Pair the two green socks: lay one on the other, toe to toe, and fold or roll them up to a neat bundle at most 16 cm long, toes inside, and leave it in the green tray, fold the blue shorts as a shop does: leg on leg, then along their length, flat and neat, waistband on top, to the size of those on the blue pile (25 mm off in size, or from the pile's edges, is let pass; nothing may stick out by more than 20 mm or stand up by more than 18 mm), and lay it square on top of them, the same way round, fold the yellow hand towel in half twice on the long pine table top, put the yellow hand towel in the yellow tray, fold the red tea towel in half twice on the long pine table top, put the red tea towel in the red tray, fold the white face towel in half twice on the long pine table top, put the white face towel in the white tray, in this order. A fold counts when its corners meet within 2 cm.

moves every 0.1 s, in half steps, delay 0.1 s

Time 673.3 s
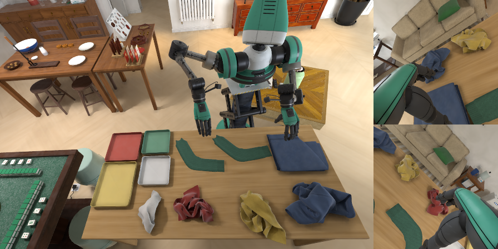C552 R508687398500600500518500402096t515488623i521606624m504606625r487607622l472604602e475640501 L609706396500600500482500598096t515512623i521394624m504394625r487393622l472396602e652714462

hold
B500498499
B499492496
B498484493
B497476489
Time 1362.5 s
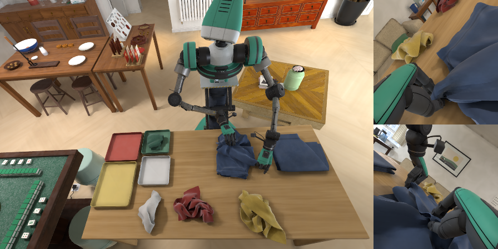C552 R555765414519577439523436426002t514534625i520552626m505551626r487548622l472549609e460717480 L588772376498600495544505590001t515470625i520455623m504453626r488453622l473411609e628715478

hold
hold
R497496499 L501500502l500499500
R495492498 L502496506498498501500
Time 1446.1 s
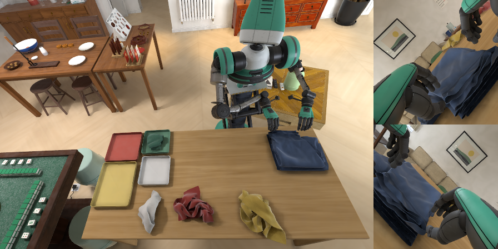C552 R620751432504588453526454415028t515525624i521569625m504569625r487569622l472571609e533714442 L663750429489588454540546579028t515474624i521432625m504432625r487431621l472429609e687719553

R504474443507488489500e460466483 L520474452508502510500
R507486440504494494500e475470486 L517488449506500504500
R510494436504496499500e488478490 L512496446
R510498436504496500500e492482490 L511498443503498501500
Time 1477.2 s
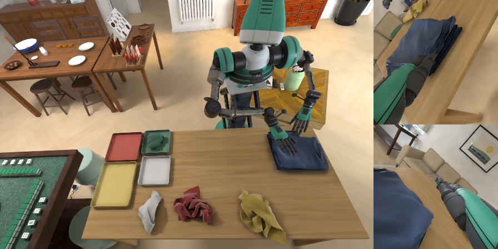C552 R621745394513593465533462414028t555604574i527641601m504653602r483645597l461622586e520700436 L671768450500600500551500586030t556396574i527357596m504346602r482355597l460377585e700707551

L500496500
L500492500
L500488500
L499482503
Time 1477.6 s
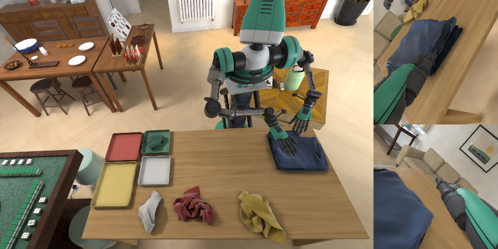C552 R621745394513593465533462414028t555604574i526641601m504653602r483645597l461622586e520700436 L671767450500600500551500586029t556396574i527357596m505347602r482355597l460377585e700707551

Ri500499500 L499476503m500500499
Ri500503496 L498472501
L499470498m500499499
L500470496
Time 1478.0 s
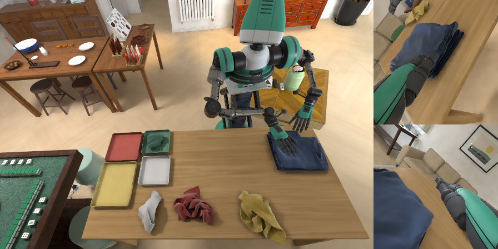C552 R621745394513593465533462414027t555604574i526639602m504653602r483645597l461622586e520700436 L670761450500600500551500586029t556396574i527357596m505347602r482355597l460377585e701706551

L504470488496498501500
Ri501503496 L505470479494496502500
Ri500499500 L508470469493496505500
Ri501503496 L512470459491496505500
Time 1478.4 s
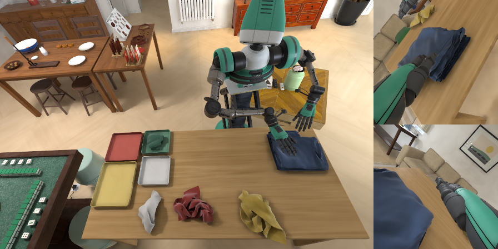C552 R621745394513593465533462414028t555604574i526641600m504653602r483645597l461622586e520700436 L671755446499600497550503587030t556396574i527357596m505347602r482355597l460377585e702706550

L516470447488494507500
L517472438486492507500
L519472431484490508500
L522472428481490507500
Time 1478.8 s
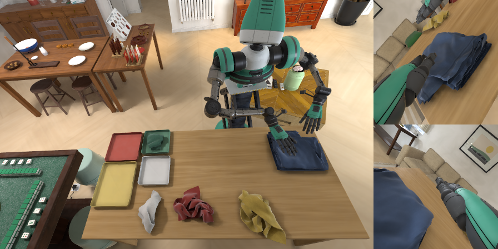C552 R621745394513593465533462414028t555604574i527641600m504653602r483645597l461622586e520700436 L674749434494599488545513588030t556396574i527357596m505347602r482355597l460377585e704707544

Ri500499500 L522476432481490507500
Ri500503496 L516482441486492507500
Ri500499500 L512488457489494506500
Ri500504494 L507492474493496503500
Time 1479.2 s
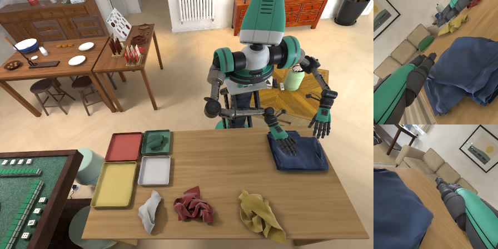C552 R621745394513593465533462414028t555604574i526639602m504653602r483645597l461622586e520700436 L678744420490597477539525589030t556396574i527357596m505347602r482355597l460377585e705710535

L502496489
L501498497
hold
hold
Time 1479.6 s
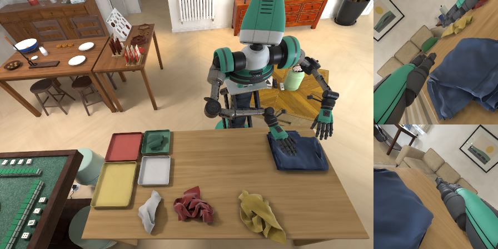C552 R621745394513593465533462414028t555604574i526640601m504653602r483645597l461622586e520700436 L679744418489596475537527589030t556396574i527357596m505347602r482355597l460377585e705711533

R490498497 L493496494
R481494494500502500500i500499500 L485492489
R464490490i501503496e469484503 L470486477500498500500
R448484485500504500500e455480506 L458480467500496500500
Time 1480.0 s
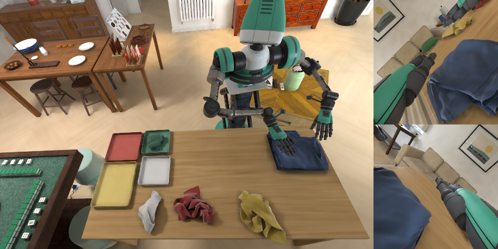C552 R618744393513593465533462413027t555604574i526639602m504653602r483645597l461622586e519699436 L677743416489596475537527589030t556396574i527357596m505347602r482355597l460377585e705711532

R428480480500506500500e441478513 L443474455500494500500
R419478477502506499500e432476519 L434470448500492500500e478536429
R413474473502506499500i500503496e428470525 L428464444500492500500e468538420
R411474473500508500500i500499500e431470528 L428464444500494500500e464534415
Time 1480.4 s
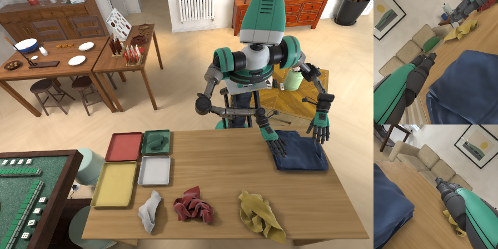C552 R603740388512593465529463412028t555604574i527641601m504653602r483645597l461622586e507695439 L664737406491596475533526591030t556396574i527357596m505347602r482355597l460377585e703716520

R411474473500508500500i500503496e433470532 L430466445499494498500
R414478476500506500500e439472536 L435470445499494498500
R425478477500506500500e449474534 L442472453498494501500
R437480481500506500500e459476528 L452476462498494501500
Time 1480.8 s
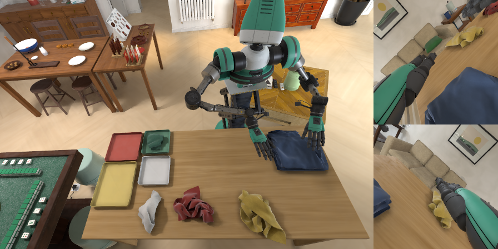C552 R584735383510593464525462411028t555604574i526640601m504653602r483645597l461622586e492688446 L650731394493597475529526592030t556396574i527357596m505347602r482355597l460377585e694722501

R457488488i500499500 L467484474
R474494495i500503496 L481490484
R488494496 L492494495500500500500
L497498499
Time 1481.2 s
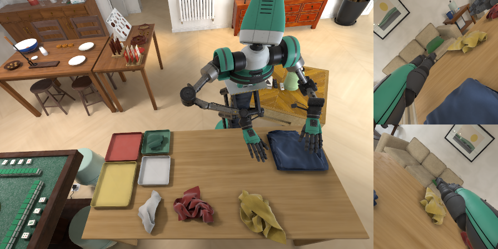C552 R576732381510593464523462410027t555604574i526639602m504653602r483645597l461622586e486685451 L643728389493597475527526593030t556396574i527357596m505347602r482355597l460377585e689723492

hold
hold
Ri500499500 Li500500501
Ri501503496 Lt510508504i499504506m500502502
Lt522533520i497514514m500511510r501506506l501501501
